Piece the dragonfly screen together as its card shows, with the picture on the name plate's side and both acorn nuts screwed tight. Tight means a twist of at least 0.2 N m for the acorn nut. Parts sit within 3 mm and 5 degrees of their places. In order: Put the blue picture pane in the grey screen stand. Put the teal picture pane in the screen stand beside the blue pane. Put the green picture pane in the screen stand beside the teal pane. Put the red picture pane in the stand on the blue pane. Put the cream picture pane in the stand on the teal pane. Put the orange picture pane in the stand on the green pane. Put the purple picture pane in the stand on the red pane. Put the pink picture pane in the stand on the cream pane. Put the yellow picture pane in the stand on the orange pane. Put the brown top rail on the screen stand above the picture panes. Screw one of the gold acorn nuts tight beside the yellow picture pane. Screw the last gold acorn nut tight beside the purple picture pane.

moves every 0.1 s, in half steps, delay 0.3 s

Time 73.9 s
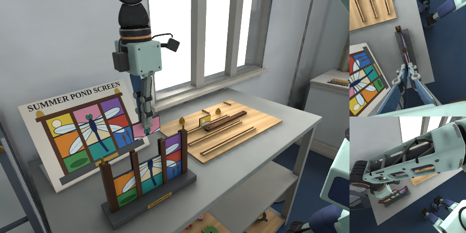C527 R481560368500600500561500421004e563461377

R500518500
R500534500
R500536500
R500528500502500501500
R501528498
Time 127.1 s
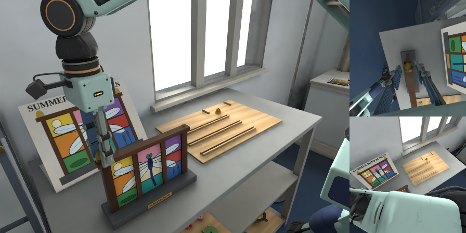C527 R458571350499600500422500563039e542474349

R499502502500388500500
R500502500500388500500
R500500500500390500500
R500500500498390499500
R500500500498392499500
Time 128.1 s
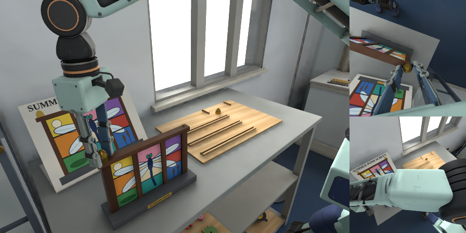C527 R458571350500600500482500402034e541477362

R500502500498390499500
R500502500500390500500
R500500500500388500500
R500500500500390500500
R500500500500394500500e498516526
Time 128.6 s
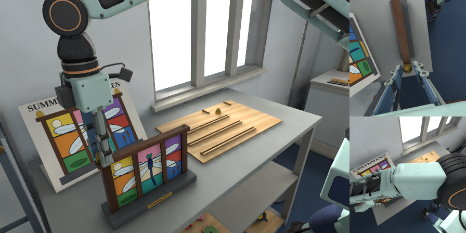C527 R458571350500600500576500435034e541480368

R500500500500420500500
R500500500500456500465
R500500500500494500500
R500500500500524500500
R502500501500562500500
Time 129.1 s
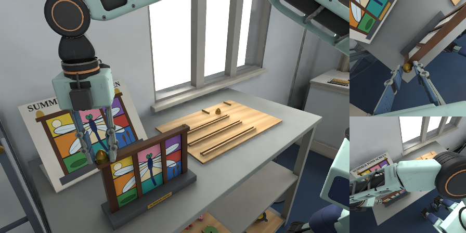C527 R458571350500600500599500517034e540483374

R502500501500592500500
R503500500501604498500
R503500500501608498500
R503500500501606498500
R504500501500608500500
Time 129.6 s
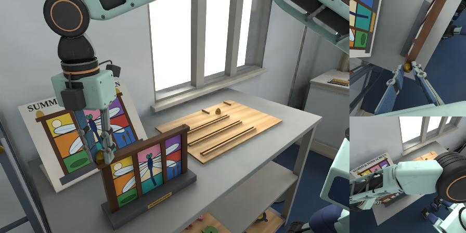C527 R457571350500600500595500469025e540482372

R504500501500608500500
R504500501501606498500e501494483
R504500498501608498500
R504500498501608498500
R504500498501608498500
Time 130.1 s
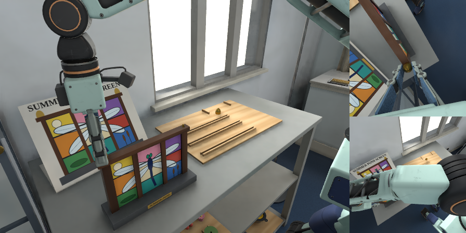C527 R457571350499600500526500403025e541478366

R504500498501608498500
R504500498500606500500
R504500498500602500500
R504500498501562498500
R504500498501524498500
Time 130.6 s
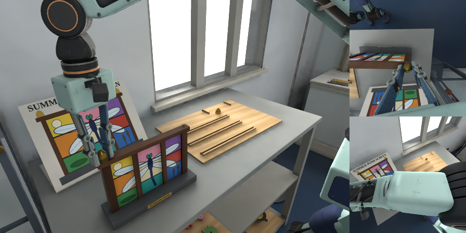C527 R457571350500600500433500426025e541476360

hold
hold
R501500498498522499500
R501500498498542499500
R502498497500548500500
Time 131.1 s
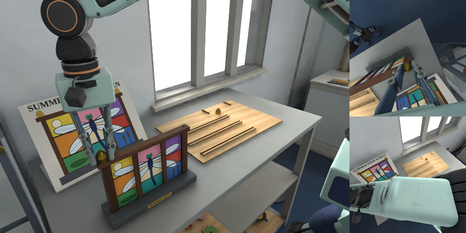C527 R458571350500600500410500455025e541475356

R502498497500548500500
R502498497500548500500
R502498497500548500500
R502498497500536500500
R501498498500524500500
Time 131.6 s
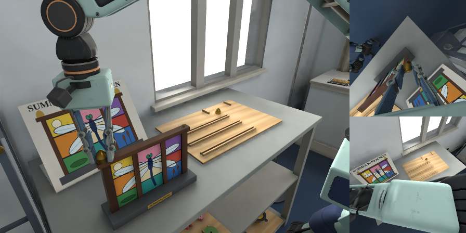C527 R458571350500600500400500491025e541475354

R500500500500496500500
hold
hold
hold
hold
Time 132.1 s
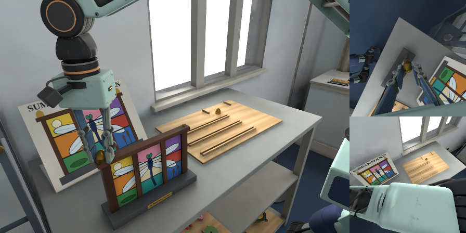C527 R457571350500600500400500507025e541475353

R501500498500526500500
R501498498500546500500
R502498501500536500500
hold
hold
R502500501500528500500
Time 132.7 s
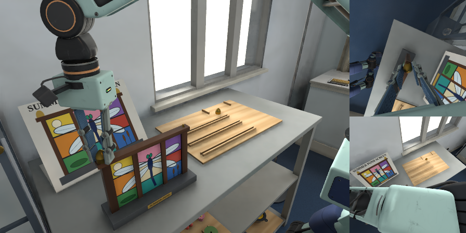C527 R457571350500600500403500525026e541475352

R502498501500548500500
R502498501501536498500
hold
hold
hold
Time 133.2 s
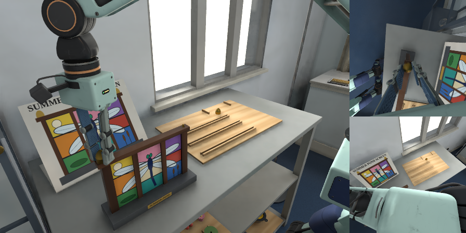C527 R458571350499600499412500547026e542475350

hold
R500500500500500500514
hold
hold
R500500500
R500486500
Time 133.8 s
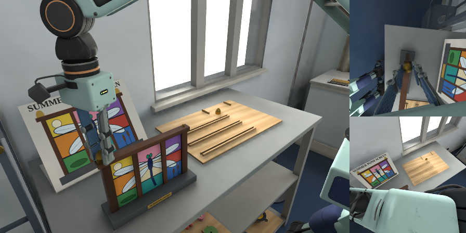C527 R458571350500600500413500549031e541475350

R500462500
R511448516500494500500
R532448547500482500500
R550460579500472500500
R562480599500466500500
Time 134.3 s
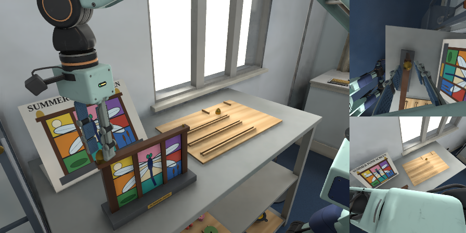C527 R458566350500600500413500549040e542474350

R566496604498462499500
R568500605498460499500
R571502611498460499500
R571504608500462500500
R569510607501460498500
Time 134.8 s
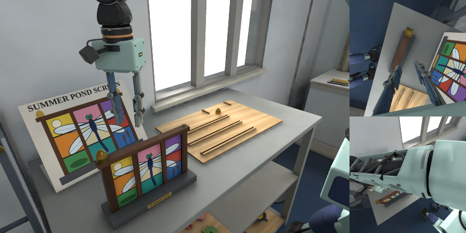C527 R473559374499600500402499521040e554463359

R568514605501460498500
R566524604501460498500
R568532605501460498500
R564538600500460500500
R565544599500460500500
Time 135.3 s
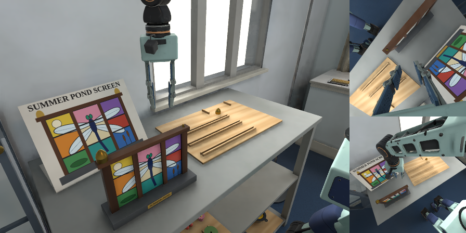C527 R491562404499600500401499484040e565458371

R565546599501462498500e519520560
R564550600501460498500
R562550599500460500500
R564548597500460500500
R564548600500460500500
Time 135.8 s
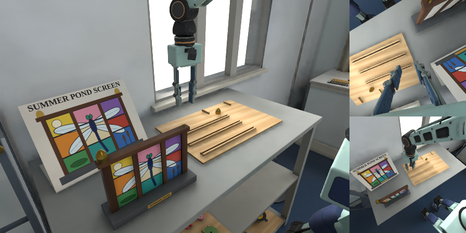C527 R509573431500600499414499449040e571460386

R564548597500462500500
R564550600503460500500
R562550599503460500500
R564550600502460501500
R562548599502462501500
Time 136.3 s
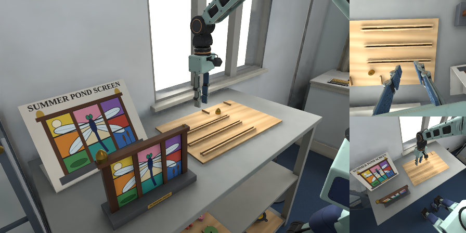C527 R526587459500600498439499421040e577470404

R564548597502462501500
R561548595503462500500
R552540580501468498500
R536528558502476501500
R521516534502486501500
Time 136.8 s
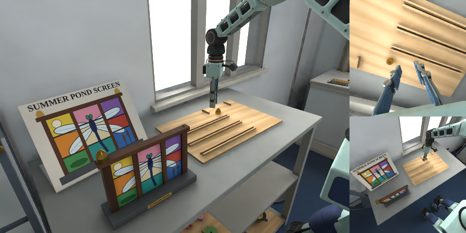C527 R543600486500600499472499404040e585486421

R509506515503494500500
hold
hold
hold
R500516503
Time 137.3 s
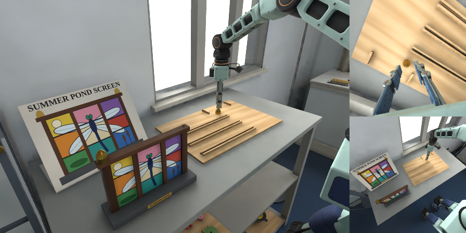C527 R551605497500600499487499401040e589498429

R499532504
R499538504
R499536504
R502532501
R500528500500500500460
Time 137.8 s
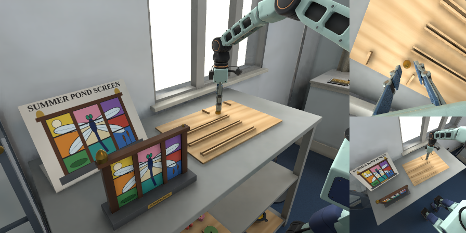C527 R550610498500600500487500401040e589500429

R500514500
hold
hold
hold
hold
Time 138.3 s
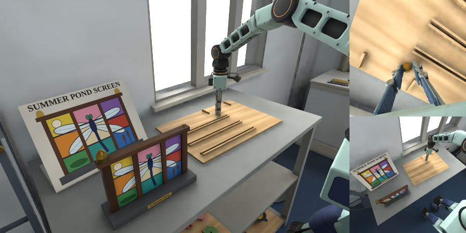C527 R550616498500600500487500401026e588505431

R500496500
R500478500
R500454497500498500500
R493428482500490500500
R487414462500476500500
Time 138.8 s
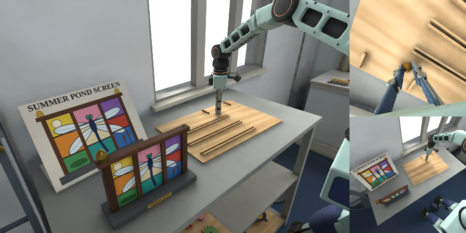C527 R550616498500600500487500401025e588505431

R474424432498454499500
R465442405497434500500
R462456392497424500500e517426458
R463458391498424499500e516436459
R460460391498426499500
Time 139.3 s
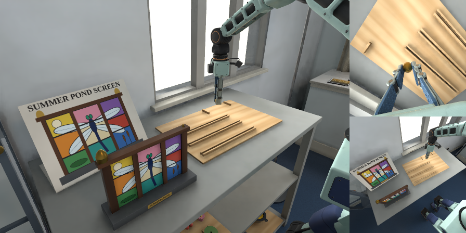C527 R547597487500600500513500401025e590489424

R460458391497426500500
R462458392497426500500
R464460393497426500500
R461460391498424499500
R459458393498426499500
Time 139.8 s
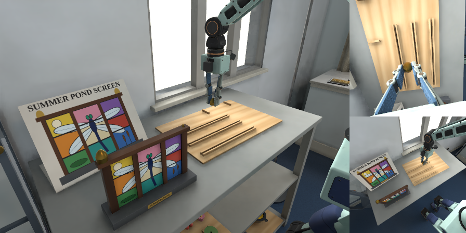C527 R536586458500600501574501432025e594470412

R459458393497428500500
R462460392496426499500
R462460392497426500500
R459460393497428500500
R460466391498426499500
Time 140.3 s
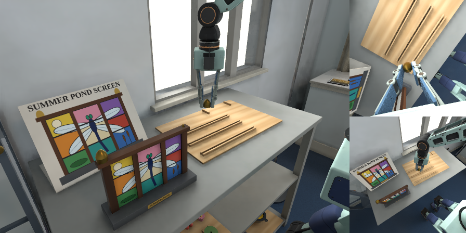C527 R526575428500600501600500496025e595460400

R460474391498426499500
R462484392497428500500
R464492399499434502500e479508504
R472500422499450502500e478510508
R480502447497466500500
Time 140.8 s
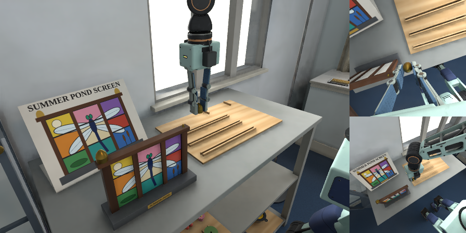C527 R516566398501600501579499562025e593455392

R491502475497484500500
hold
hold
R499500502500500500500
R496500502
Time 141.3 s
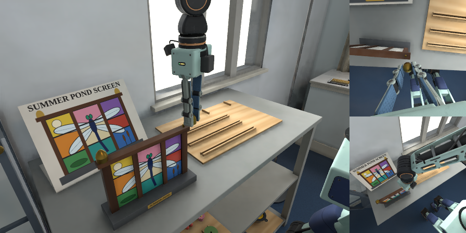C527 R511566383500600501553499585025e588456393

R487502510
R475504519
R474508520
R481512515
R488508506
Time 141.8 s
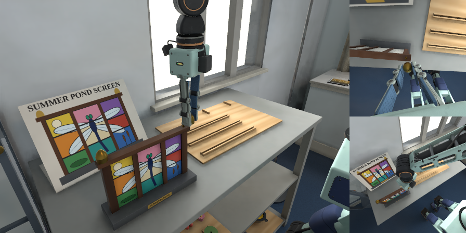C527 R509566384500600500553500585025e587457394

hold
hold
hold
hold
hold
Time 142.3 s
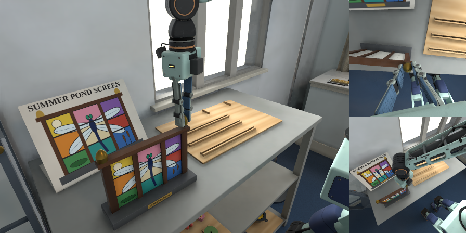C527 R505568387500600500553500585025e583461397

R502504501
R502508501
R500510500
R501510498
R501512498
R500500500
hold
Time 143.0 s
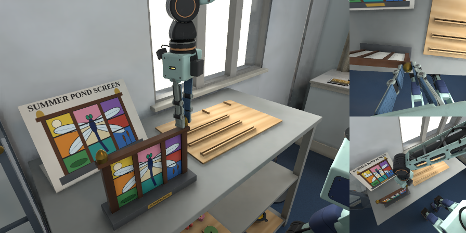C527 R505570387500600500553500585025e583461397

hold
hold
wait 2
R502500501500550500500
R502502501500600500500
R502502501501618498500
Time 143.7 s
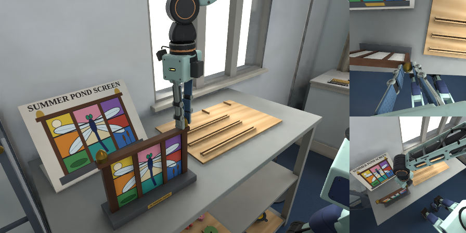C527 R505570387500600501553500585025e583461397

R502502501501618498500
R502502501501620498500
R502502501501620498500
R503502502501618498500
R503502502501620498500
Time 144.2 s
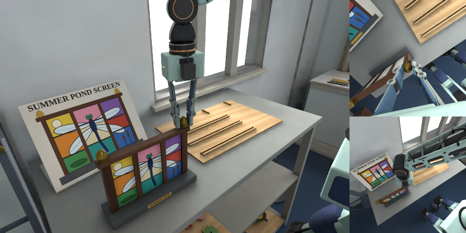C527 R505570387500600500598500521025e581457389

R503502502501620498500
R503502502500620497500
R503502502500618497500
R503502502501620498500
R503502502501620498500
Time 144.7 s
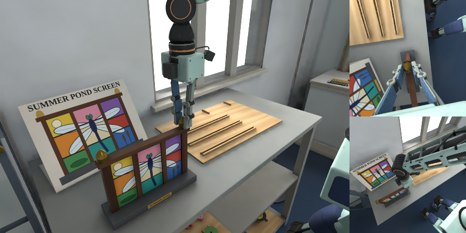C527 R504570387500600500560500420025e578453379

R503502502500618497500e494498485
R504502501501618498500
R504502501501620498500
R504502501501620498500
R504502501501618498500
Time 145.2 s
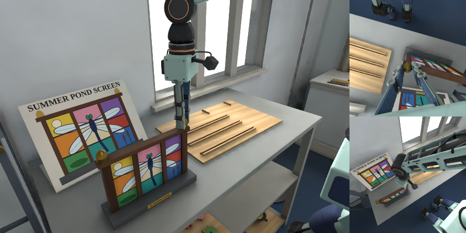C527 R504570387500600499455499411025e576452372

R504502501501618498500
R504502501501618498500
R504502501501620498500
R503502502501620498500
R503502502501620498500
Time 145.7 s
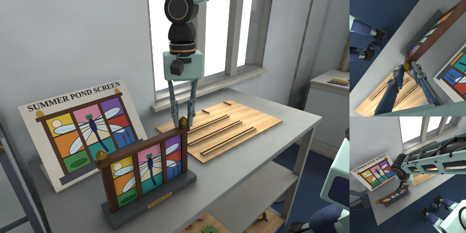C527 R505570387499600500400499502025e574451366

R503502502501620498500
R503502502501622498500
R503502502501610498500
R503500502501570498500
R502500504501526498500
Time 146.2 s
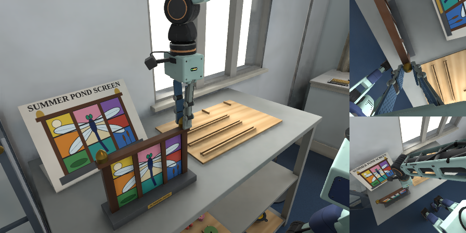C527 R505570387499600500458500591025e572451360

hold
hold
R500500500500500500500
hold
hold
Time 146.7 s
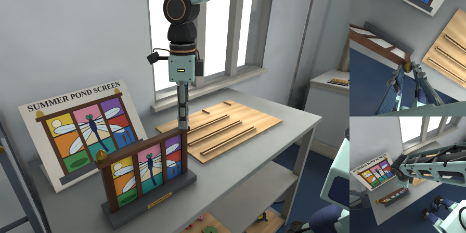C527 R505570387500600500511500599025e571451357

hold
R502500501500448500514
R502500504500400500510
R502500504500380500500
R500498500500380500500
R498498499500380500500
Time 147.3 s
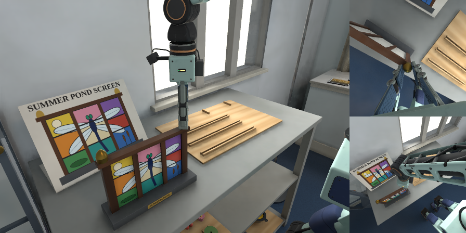C527 R505570387500600500497500600026e571451358

R500500500498382499500
R500500500498380499500
R500500500500380500500
R501500498500380500500
R500500500498384499500
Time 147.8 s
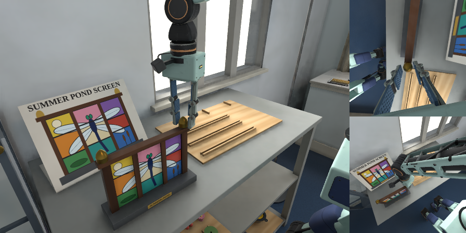C527 R505570387500600500409500541035e573451363

R500500500498382499500
R500502500498382499500
R500502500498382499500
R498500499499382502500
R498498499499382502500
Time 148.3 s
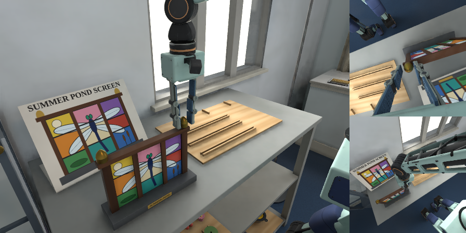C527 R505570387500600500424500435035e575451369

R500500500500380500500
R500502500500384500500
R500500500498380499500e510508533
R500500500498380499500
R499500502499380502500
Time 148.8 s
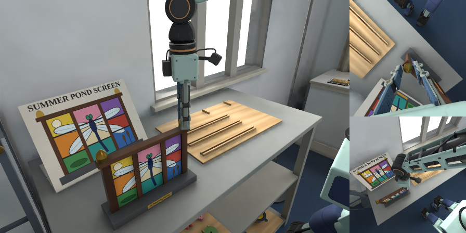C527 R505570387500600500524500403035e577452375

R498500499499382502500
R501500498500384500500
R500500500500384500500
R500500500500386500500
R500500500499418502500
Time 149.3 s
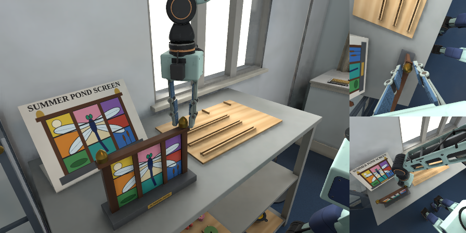C527 R505570387500600500598500481035e579455383

R500500500500456500485
R500500500500492500500
R500502497500526500500
R501502498500568500500
R502502501500602500500
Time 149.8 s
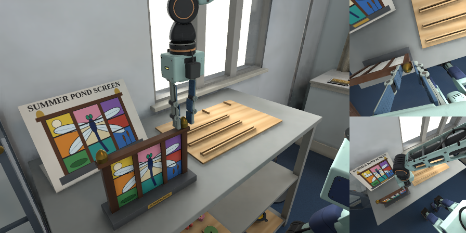C527 R505570387500600501580500560035e581457390

R502502501501618498500
R502502501500620497494
R503502500500622500500
R503502500501618498500
R503502500501618498500e492494478
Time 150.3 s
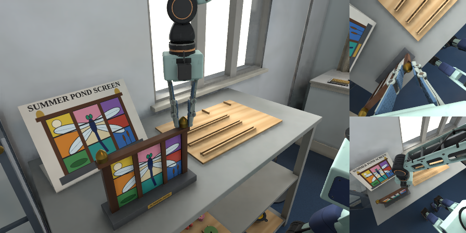C527 R505570387500600501600500498025e579455384

R503500500501620498500
R503500500500620500500
R503500500500618500500
R503500500500620497500
R503500500500620497500
